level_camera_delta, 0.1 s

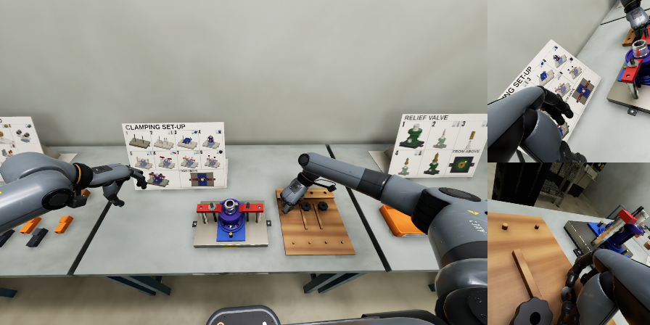R 195 687 380, 1 100 0, -86 1 -51, 10, tips 17 27 108, 25 63 109, 6 44 66, -13 41 59. L -346 466 308, 0 100 0, -47 0 -88, 57, tips 17 -10 124, 27 -84 125, 6 -84 125, -13 -40 67. Base. Head -4 47. Camera 689, 0 73 68, 100 0 0

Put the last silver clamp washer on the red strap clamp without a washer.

R499491500500500500490t501505498i500495498m500500498r500501499 L500500500500500500499t500501500i500500500m500499500r500500500 B500500500 E500500
